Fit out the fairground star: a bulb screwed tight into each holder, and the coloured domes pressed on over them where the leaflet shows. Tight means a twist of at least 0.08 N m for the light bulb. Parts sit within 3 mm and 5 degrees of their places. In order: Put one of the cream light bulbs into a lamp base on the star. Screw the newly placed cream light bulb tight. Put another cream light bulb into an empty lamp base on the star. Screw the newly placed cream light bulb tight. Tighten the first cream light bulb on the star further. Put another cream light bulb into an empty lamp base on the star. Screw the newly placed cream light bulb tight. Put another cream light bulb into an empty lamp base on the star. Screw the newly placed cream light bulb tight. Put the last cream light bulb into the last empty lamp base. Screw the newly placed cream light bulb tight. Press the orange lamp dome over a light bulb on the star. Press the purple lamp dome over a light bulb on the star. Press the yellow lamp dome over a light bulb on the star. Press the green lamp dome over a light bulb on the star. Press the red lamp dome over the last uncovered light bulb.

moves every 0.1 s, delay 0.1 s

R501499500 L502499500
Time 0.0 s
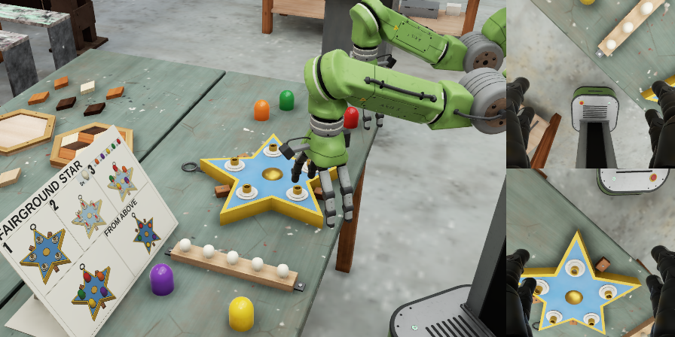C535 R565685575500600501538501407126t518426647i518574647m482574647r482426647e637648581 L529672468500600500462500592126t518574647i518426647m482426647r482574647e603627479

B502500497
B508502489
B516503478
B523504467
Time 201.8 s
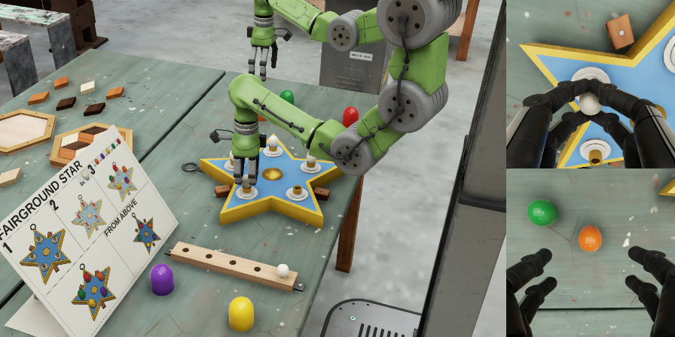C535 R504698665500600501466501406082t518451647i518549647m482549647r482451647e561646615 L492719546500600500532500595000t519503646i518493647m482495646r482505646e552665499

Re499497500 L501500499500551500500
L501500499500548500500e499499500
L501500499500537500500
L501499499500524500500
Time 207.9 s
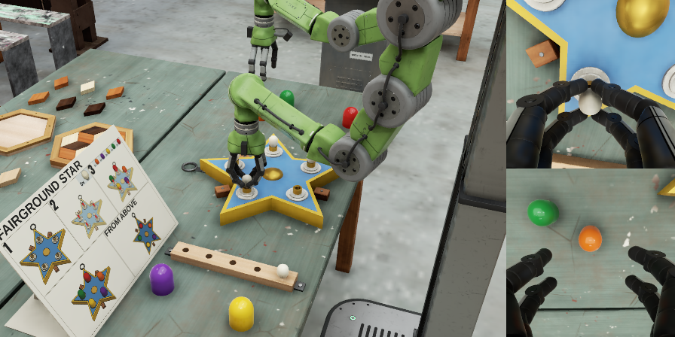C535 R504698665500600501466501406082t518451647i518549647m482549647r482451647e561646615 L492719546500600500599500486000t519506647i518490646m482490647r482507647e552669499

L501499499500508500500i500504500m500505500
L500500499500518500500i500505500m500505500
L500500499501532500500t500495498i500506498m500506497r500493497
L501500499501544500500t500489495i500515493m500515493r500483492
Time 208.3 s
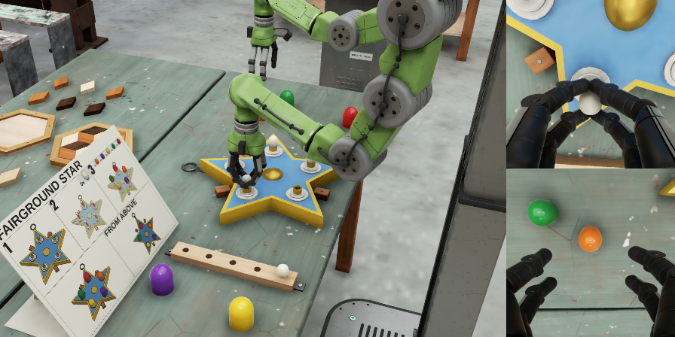C535 R504698665500600501466501406082t518451647i518549647m482549647r482451647e561646615 L492719546500600500591500459000t519505647i518492647m482493647r482507647e552669499

L501500499500550500500t500485492i500519489m500520489r500478488
L501500499500551500500t500482490i500524486m500524486r500474485
L501500499500551500500t500485492i500522488m500522488r500477487
L501500499500550500500t499484490i500524486m500524486r500475485
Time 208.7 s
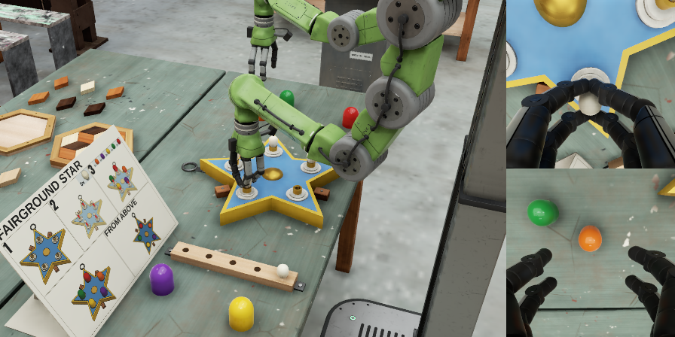C535 R504698665500600501466501406082t518451647i518549647m482549647r482451647e561646615 L492719547500600500538500407000t519503646i518493646m482495646r482505647e552669499

L501499499500550500500t499484491
L501499499500551500500
L501500499501550500500
L501500499501550500500
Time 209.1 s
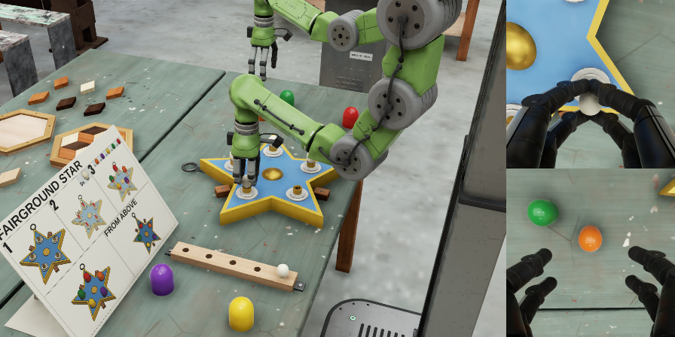C535 R504698665500600501466501406082t518451647i518549647m482549647r482451647e561646615 L492720547501600500463500407000t519503646i518493646m482495646r482505646e552668499

L501499499500551500500
L501500499500551500500
L501500499500551500500
L501499499500550501500
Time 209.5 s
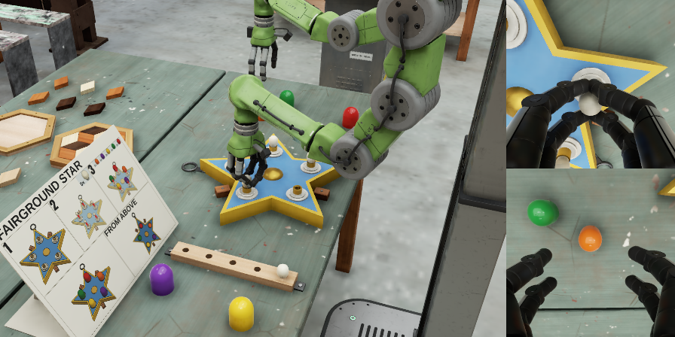C535 R504698665500600501466501406082t518451647i518549647m482549647r482451647e561646615 L492720547501600500409501460000t519503646i518493646m482495646r482505646e552667499

L501500499500550501500e499502501
L501500499500550500500
L501499499500551500500
L501500499500551500500
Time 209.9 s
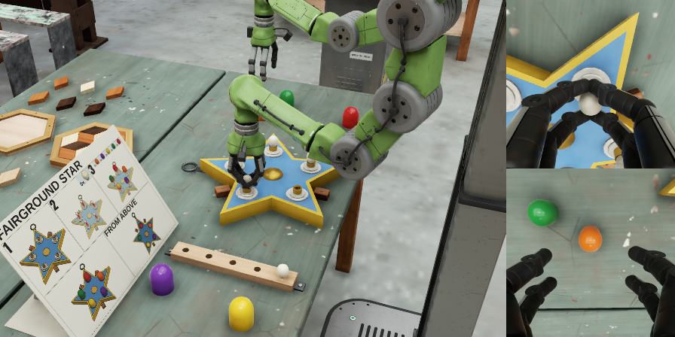C535 R504698665500600501466501406082t518451647i518549647m482549647r482451647e561647615 L492720547500600500410500543000t519503646i518493646m482495646r482505646e552667499

L501500499500551500500
L501499499500550500500
L501499499500550500500
L501500499500551500500
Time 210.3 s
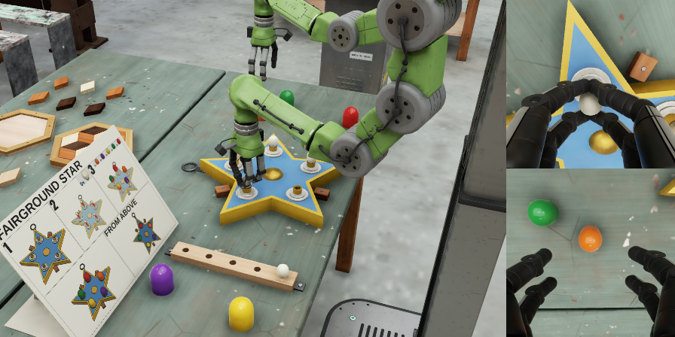C535 R504698665500600501466501406082t518451647i518549647m482549647r482451647e561647615 L492720546500600499456501590000t519503646i518493646m482495646r482505646e552666499

L501500499501551500500
L501500499501550500500
L501499499500551500500
L501500499500551500500
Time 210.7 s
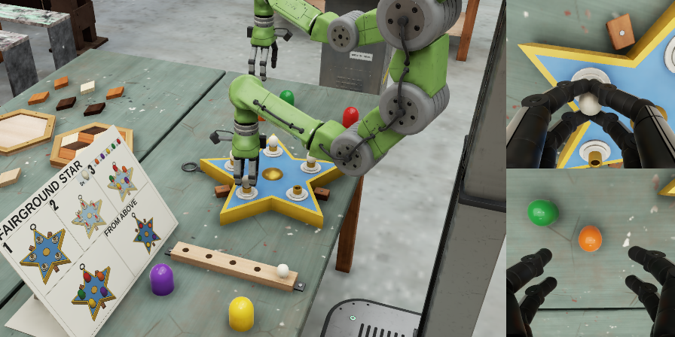C535 R504698665500600501466501406082t518451647i518549647m482549647r482451647e561647615 L492720546500600500541500591000t519503646i518493646m482495646r482505646e552665499

L501500499500551500500e499501501
L501499499500548500500
L501500499500537500500
L500500499500525500500
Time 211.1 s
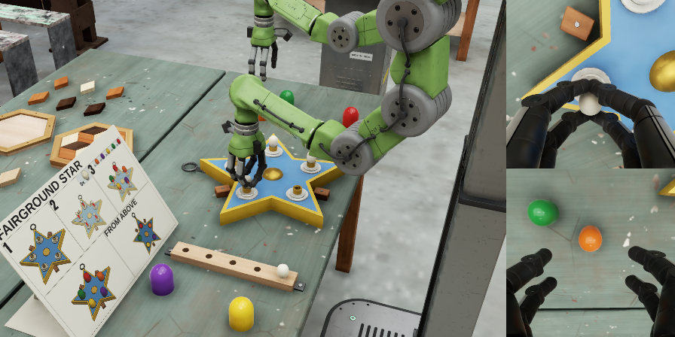C535 R504698665500600501466501406082t518451647i518549647m482549647r482451647e561647615 L492720546500600500584500554000t519503646i518493646m482495646r482505646e552665499

L501500499501513500500t500487493i500520489m500520489r500478488
Lt500489495i500517492m500516492r500482491
L500499499500500500500
hold
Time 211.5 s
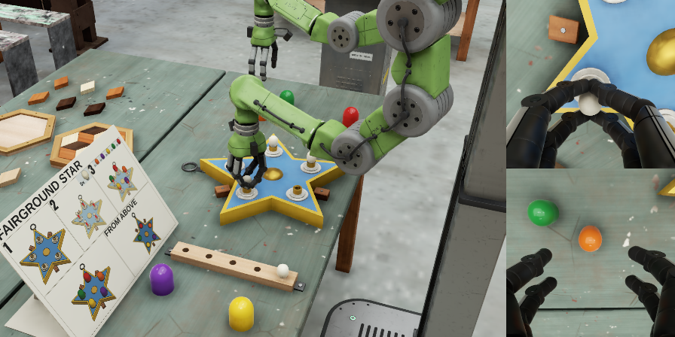C535 R504698665500600501466501406082t518451647i518549647m482549647r482451647e561647615 L492720546500600500590500544000t519503646i518493646m482495646r482505647e552665499

Li500517491m500517491
L501500499i500517492m500516492r500482491
Lt500497497i500508495m500507495r500492495
Lt500513500i500492499m500491499r500509499
Lt499522500i500481500m500479500r500521500
Lt499522501i500480501m500479501r500522501
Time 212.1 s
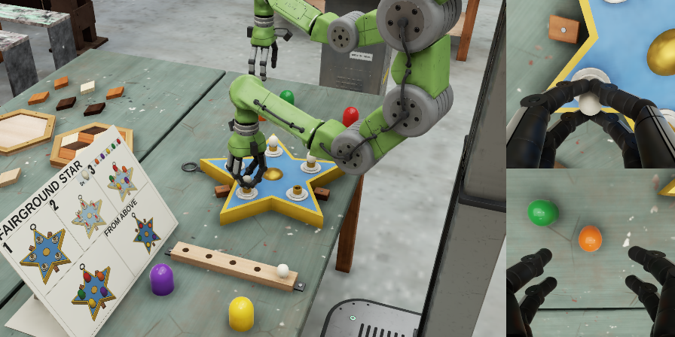C535 R504698665500600501466501406082t518451647i518549647m482549647r482451647e561647615 L492720546500600500590500544010t519513646i518487645m482488645r482511646e552665499

Li500484501r500518501
Lt500506500i500493500r500508500
hold
L500499499500499500500
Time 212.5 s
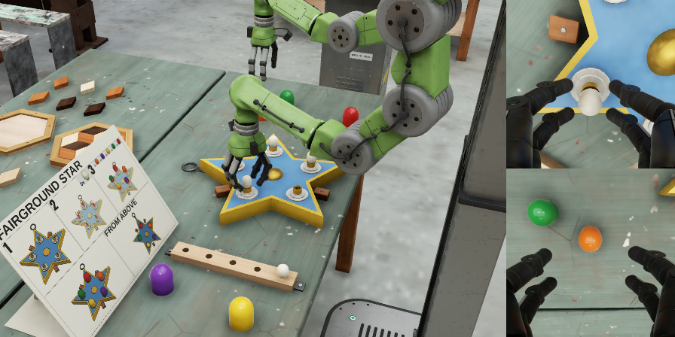C535 R504698665500600501466501406082t518451647i518549647m482549647r482451647e561647615 L492720546500600500590500544039t518528647i518472646m482472647r482528647e552665499

L500499499500493500500
L501499498500484500500
L502500498500470500500
L503500498500458500500
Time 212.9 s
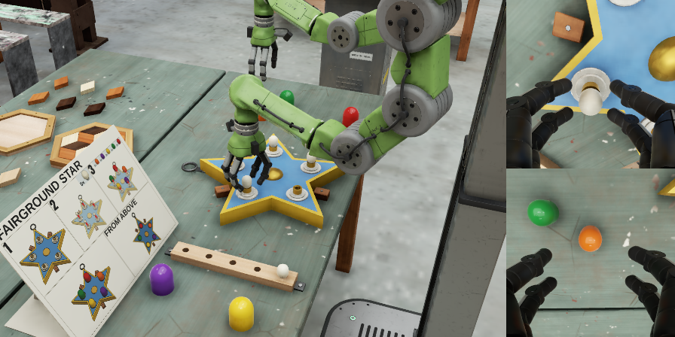C535 R504698665500600501466501406082t518451647i518549647m482549647r482451647e561647615 L492720546500600500580500559039t518528647i518472646m482472647r482528647e552665499

L503499499500453500500
L503499499500452500500
L502499500500452501500
L503500500500452500500
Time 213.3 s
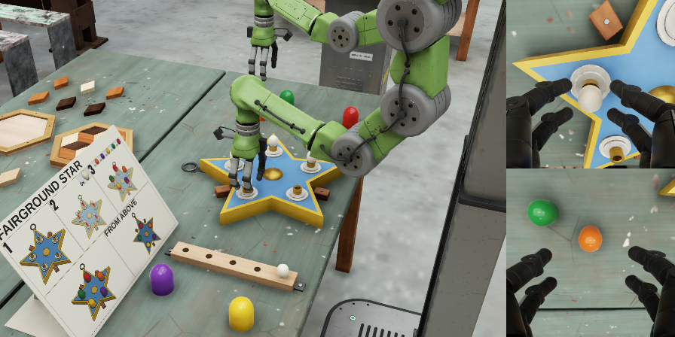C535 R504698665500600501466501406082t518451647i518549647m482549647r482451647e561647615 L493720546500600500513500599039t518528647i518472646m482472647r482528647e553666499

L502499501500452500500
L502500502500452500500
L501499503500452500500
L500499503500452500500
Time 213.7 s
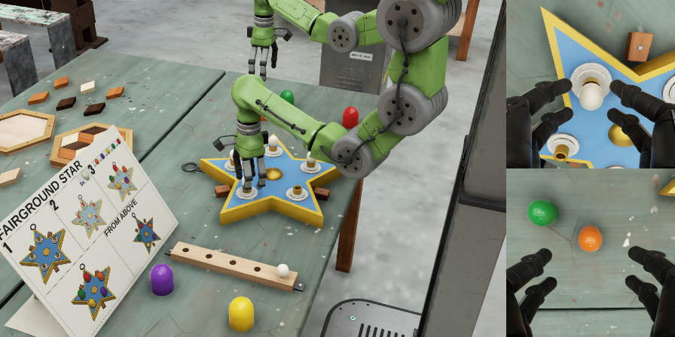C535 R504698665500600501466501406082t518451647i518549647m482549647r482451647e561647615 L494720547500600500451500587039t518528647i518472646m482472647r482528647e553667499

L500500502500452500500
L499499503500452500500
L498499502500452500500
L496499502500452500500
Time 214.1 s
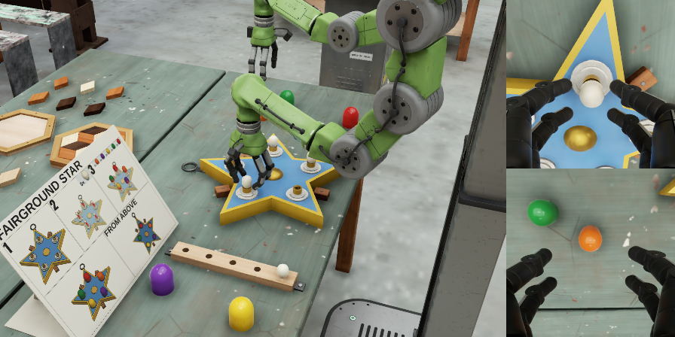C535 R504698665500600501466501406082t518451647i518549647m482549647r482451647e561647615 L493720549500600500405501533039t518528647i518472646m482472647r482528647e552668500

L495499501500452500500
L495500500500452500500
L494499499500452501500
L494499497500452501500
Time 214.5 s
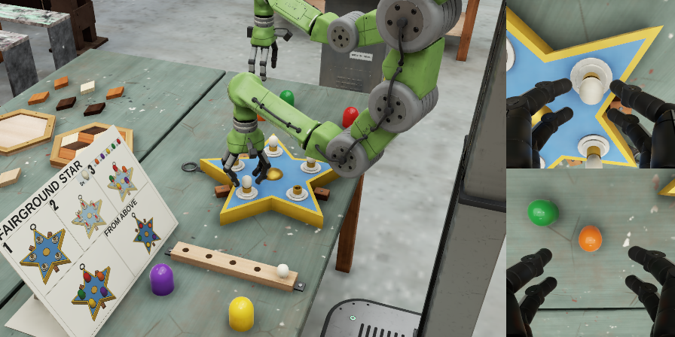C535 R504698665500600501466501406082t518451647i518549647m482549647r482451647e561647615 L491720550501600500408500461039t518528647i518472646m482472647r482528647e550668501

L495499496500452500500
L495499495500454500500
L496499496500465500500
L498500496500478500500
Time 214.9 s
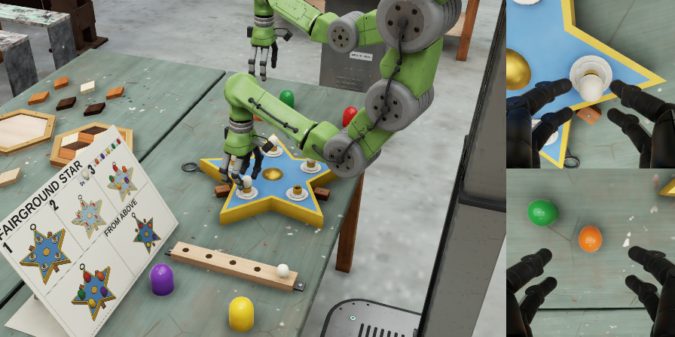C535 R504698665500600501466501406082t518451647i518549647m482549647r482451647e561647615 L488720549500600500459500409039t518528647i518472646m482472647r482528647e549668502

L500500497500489500500
hold
L501499499
hold
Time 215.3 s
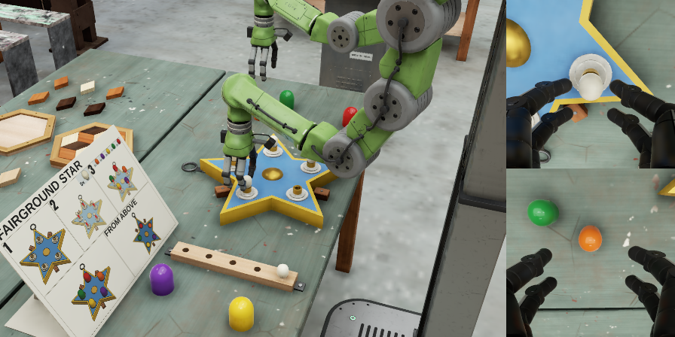C535 R504698665500600501466501406082t518451647i518549647m482549647r482451647e561647615 L488720548500600500468500405039t518528647i518472646m482472647r482528647e549668501

Lt500497500i500502500m500503500r500497500
Lt500498500i500503500
Lt500493499i500509498m500510498r500490498
Lt500498500i500503500m500502500r500498500
Lt500495499i500506499m500507499r500493499
Lt500501500i500498501m500498501r500502501
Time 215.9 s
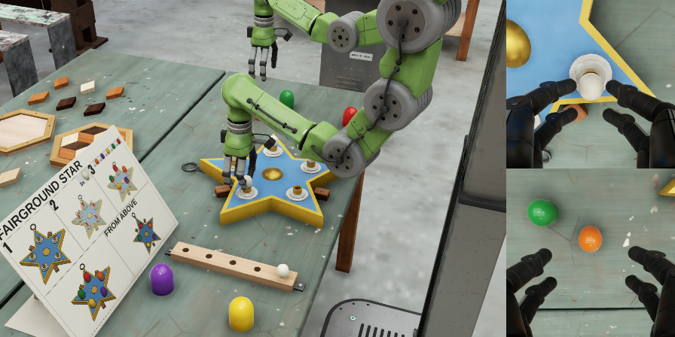C535 R504698665500600501466501406082t518451647i518549647m482549647r482451647e561647615 L488720548501600500468500405027t518522646i518479646m482479646r482521646e549668501

Lt500499501i500501501m500501501r500499501
Lt500497501i500503501m500503501r500497501
hold
Lt500495500i500505500m500505500r500495500
Lt500494500i500501500m500506500r500494500
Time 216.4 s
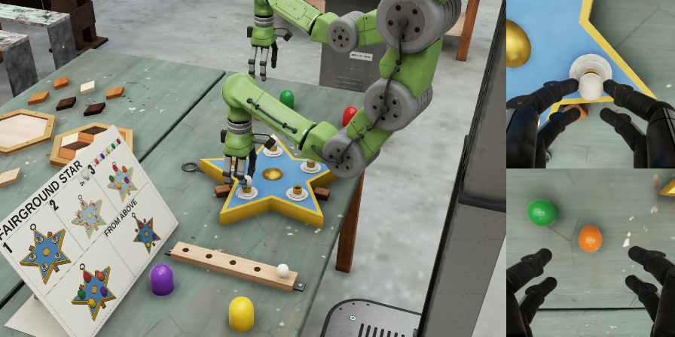C535 R504698665500600501466501406082t518451647i518549647m482549647r482451647e561647615 L488720548501600500468500405023t518519647i518480647m482482647r482518647e549668501

Lt500499500
Lm500505500r500495500
L501500500m500506500r500494500
Lm500506500r500494500
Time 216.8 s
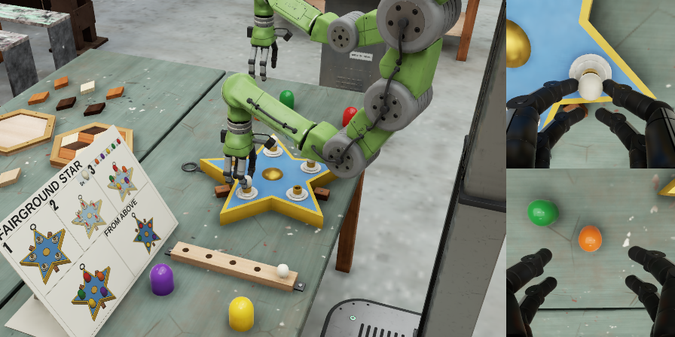C535 R504698665500600501466501406082t518451647i518549647m482549647r482451647e561647615 L488720548501600500468500405023t518519647i518480647m482488647r482512647e549668501

L501499500501503500500m500506500r500494500
L501499500501507500500m500506500r500494500
L501500501500512500500t500494498i500506498m500505498r500495498
L502500502500518500500t500489496i500514495m500511494r500489494
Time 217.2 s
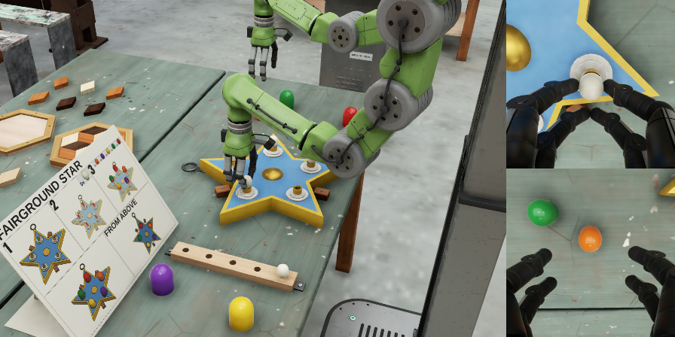C535 R504698665500600501466501406082t518451647i518549647m482549647r482451647e561647615 L488720549501600500455500411022t518519647i518481647m482493647r482506647e549668502

L503499502500525500500t500484494i500520492m500517490r500483490
L503499502500529500500t500484494i500520492m500517490r500483490
L504499502500530500500i500520492m500517491r500483491
L505499502501530500500
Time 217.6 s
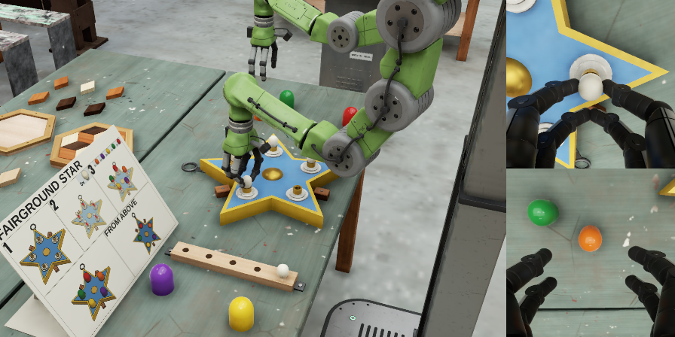C535 R504698665500600501466501406082t518451647i518549647m482549647r482451647e561647615 L489720550501600499425500434019t518517647i518482646m482495645r482505646e549668502

L505499502501531500500
L505499501500531500500
L506499501500531500500
L506499501500530500500
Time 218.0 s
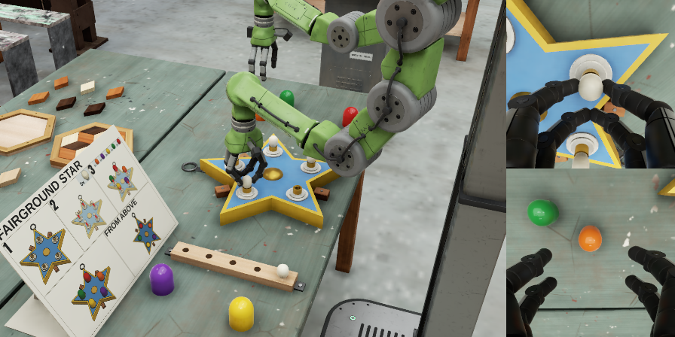C535 R504698665500600501466501406082t518451647i518549647m482549647r482451647e561647615 L491720551500600500403500476019t518517647i518482646m482495646r482505646e550668502

L506499500500530500500
L506499499500531500500
L506499498500531500500
L506499498500530500500
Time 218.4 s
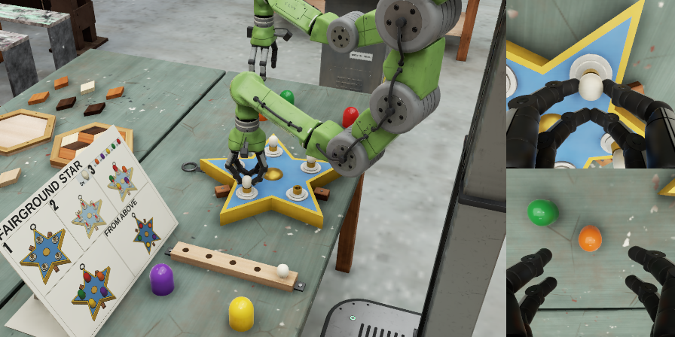C535 R504698665500600501466501406082t518451647i518549647m482549647r482451647e561647615 L493720551500600499402500522019t518517647i518482646m482495646r482505646e551668501

L506499497500530500500
L505498497500531500500
L505498496500531500500
L505499496500530500500
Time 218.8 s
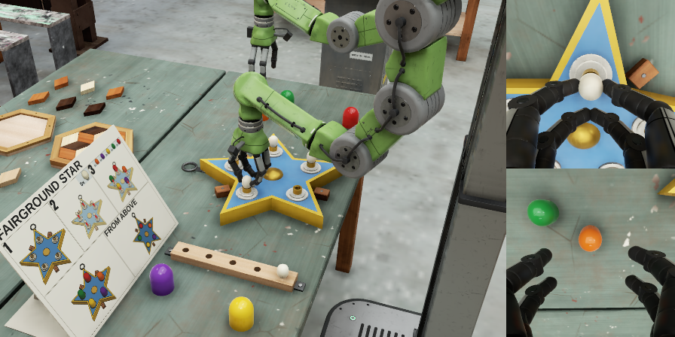C535 R504698665500600501466501406082t518451647i518549647m482549647r482451647e561647615 L495720550500600499423500564019t518518647i518482646m482495646r482505646e553667500

L504499495500530500500
L504499494500530500500
L503499494500531500500
L503499494500531500500
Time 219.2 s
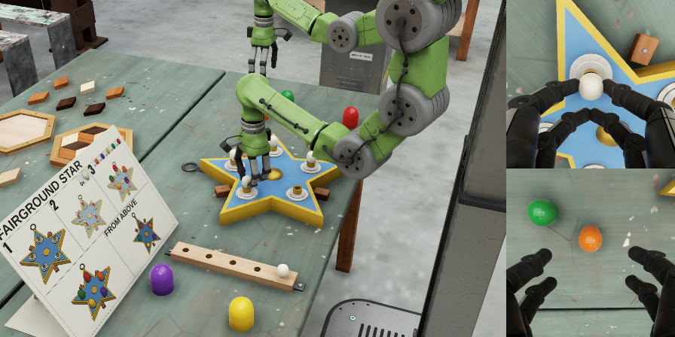C535 R504698665500600501466501406082t518451647i518549647m482549647r482451647e561647615 L496720548500600500466500594019t519518647i518482646m482495646r482505646e554667498

L502499494500531500500
L501499494500530500500
L501498494500526500500
L502499495500522500500
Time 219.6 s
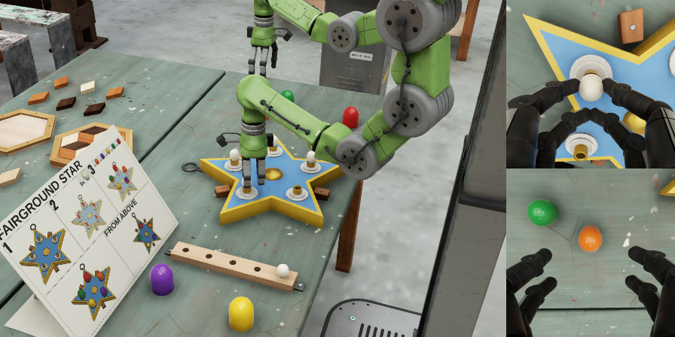C535 R504698665500600501466501406082t518451647i518549647m482549647r482451647e561647615 L496720546500600500503500600019t520518647i518483646m482495646r482505646e555666497

L503499496500516500500
L504499497500509500500
L504499498500504500500i501518493
Li501518493
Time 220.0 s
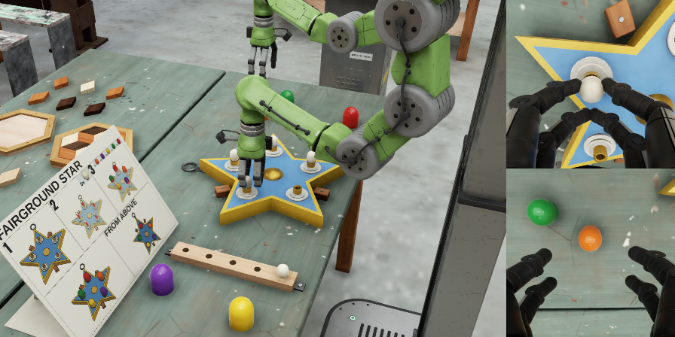C535 R504698665500600501466501406082t518451647i518549647m482549647r482451647e561647615 L496720545499600500519500598018t520518647i518483646m482495646r482505646e556666497

Li502518493
Li502518493
Li502518493
L503499499i502518493
L502499499t499488495i502514495m500513493r500487493
Lt499496499i501505499m500505498r500495498
Lt500501500i500499500m500499500r500501500
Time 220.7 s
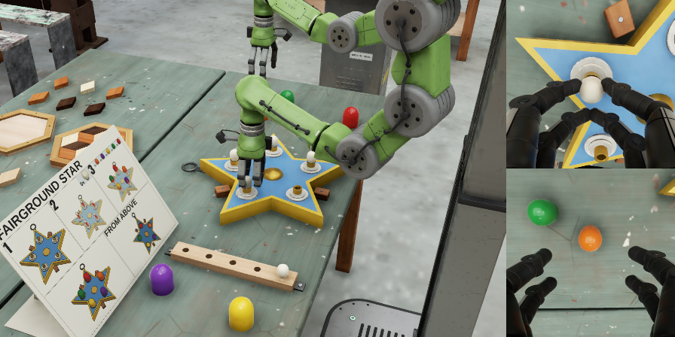C535 R504698665500600501466501406082t518451647i518549647m482549647r482451647e561647615 L495720545499600500519500598018t520518647i518483646m482495646r482505646e555666497

L502499499t500502500i500499500m500499500r500501500
Lt500502500i500498500m500498500r500502500
Lt500502500i500498500m500498500r500502500
Lt500505500i500494500m500493500r500507500
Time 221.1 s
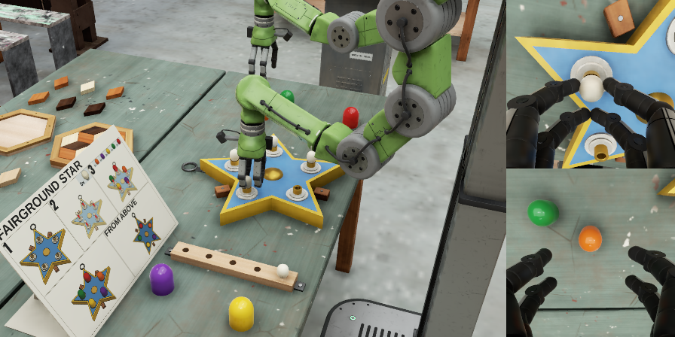C535 R504698665500600501466501406082t518451647i518549647m482549647r482451647e561647615 L496720545499600500519500598024t520521647i518481646m482492646r482508646e555666497

Lt499510499i500489500m500482500r500518500
Lt499508499m500482500r500518500
Lt499503499i500494500
Lt499499500i500499500
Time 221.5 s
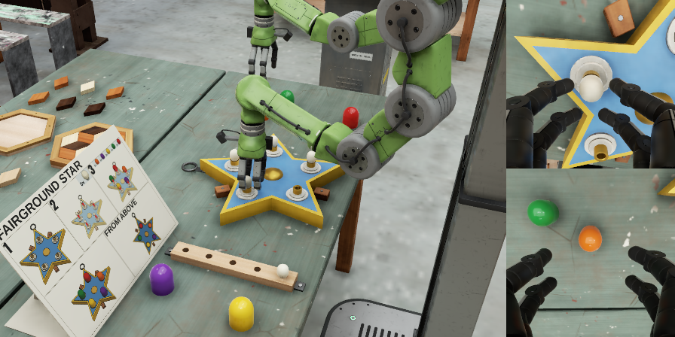C535 R504698665500600501466501406082t518451647i518549647m482549647r482451647e561647615 L496720545499600500519500598042t519529647i518471647m482477646r482523646e555666497

Li500501500m500497501r500503501
hold
Li500501500
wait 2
L501496499
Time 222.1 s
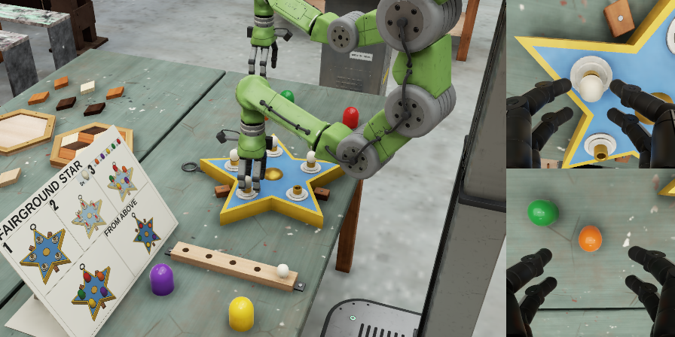C535 R504698665500600501466501406082t518451647i518549647m482549647r482451647e561647615 L496720545499600500519500598040t519528647i518472647m482472647r482528647e555666497

L501491499
L501483499
L501478497500498499500
L504480485500488499500
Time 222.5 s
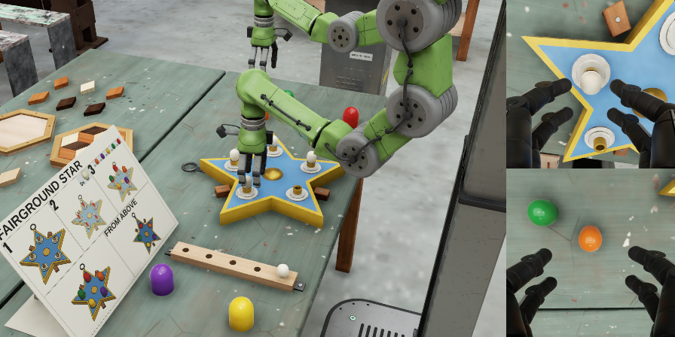C535 R504698665500600501466501406082t518451647i518549647m482549647r482451647e561647615 L496713545500600500518500598040t519528647i518472647m482472647r482528647e555664497

L507485471500476500500
L509490463500463500500
L510495460499454500500t500499500i500501500m500501500r500499500
L510499459499450499500
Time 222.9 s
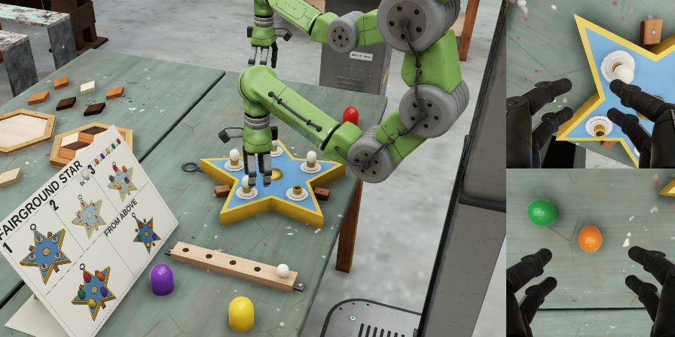C535 R504698665500600501466501406082t518451647i518549647m482549647r482451647e561647615 L499708531499600500467499594039t519528647i518472647m482472647r482528647e562665490

L510500459500449499500t500498500i500502500m500502500r500498500
L510501460499449500500t500496499i500505499m500506498r500494498
L510501460499449500500t500498500i500502500m500502500r500498500
L510500459499449499500t500497499i500504499m500504499r500496499
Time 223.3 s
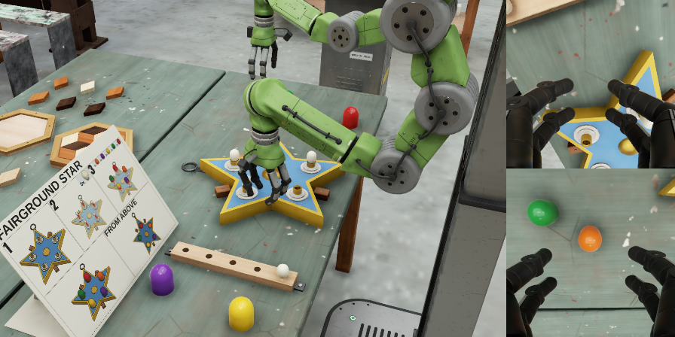C535 R504698665500600501466501406082t518451647i518549647m482549647r482451647e561647615 L504708514499600501411499545033t519524646i518475646m482476646r482524646e572667485

L511500459499449499500t500494499i500508498m500509498r500491498
L511501459499449499500t500499500i500501500m500501500r500499500
L510502459499450500500t500496499i500506499m500506499r500494499
L510503459499450500500t500502501i500498502m500496502r500504502
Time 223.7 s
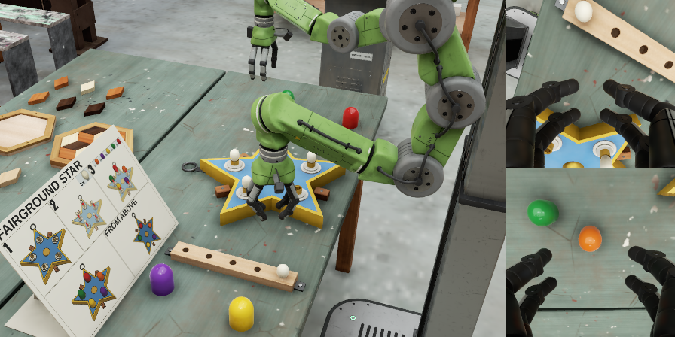C535 R504698665500600501466501406082t518451647i518549647m482549647r482451647e561647615 L508708497500600501404500470026t519521646i518479645m482480646r482520646e581667485

L510506460499449499500m500497501r500503501
L510512463499449499500i500497501
L509519466499450500500
L507528474499455500500
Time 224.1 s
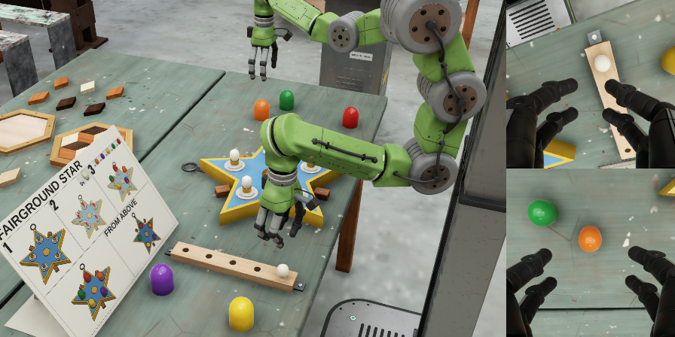C535 R504698665500600501466501406082t518451647i518549647m482549647r482451647e561647615 L512713481500600501452501413028t519522647i518478647m482478647r482522647e586669489

L505534484499463500500
L502532493499477500500
L501526498499490500500
L501518499
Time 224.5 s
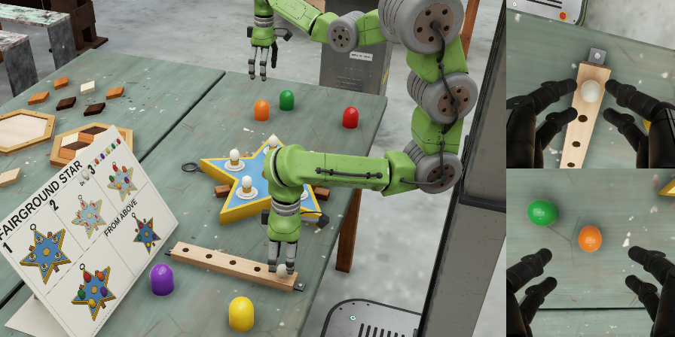C535 R504698665500600501466501406082t518451647i518549647m482549647r482451647e561647615 L513728477501600500487500401029t519522647i518478646m482477647r482523647e588670491

L501511499
L501505500
hold
L501500499
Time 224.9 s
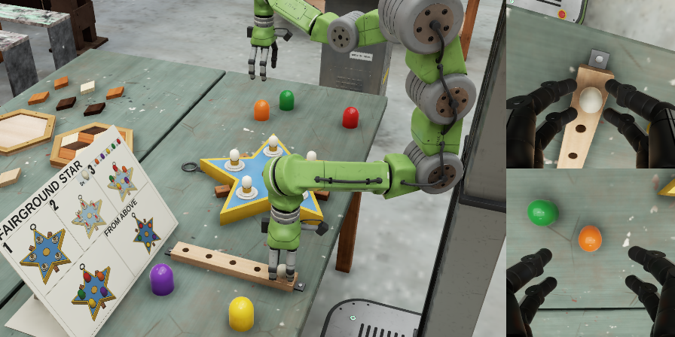C535 R504698665500600501466501406082t518451647i518549647m482549647r482451647e561647615 L513730477500600500487500401029t519522647i518478646m482477647r482523647e589670491

hold
Lt500497500i500503500m500503500r500497500
Lt500495500i500505500m500505500r500495500
hold
Lt500495500i500505500m500505500r500495500
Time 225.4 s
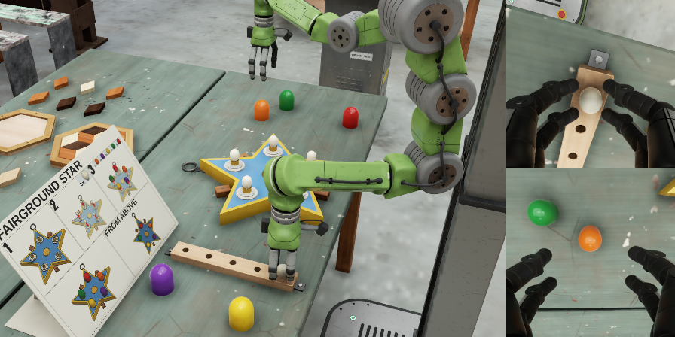C535 R504698665500600501466501406082t518451647i518549647m482549647r482451647e561647615 L513730477500600500487500401021t519518647i518481646m482481647r482519647e589670491

Lt500495500i500505500m500505500r500495500
Lt500495500i500505500m500505500r500495500
Lt500495500i500505500m500505500r500495500
Lt500495500i500505500m500505500r500495500
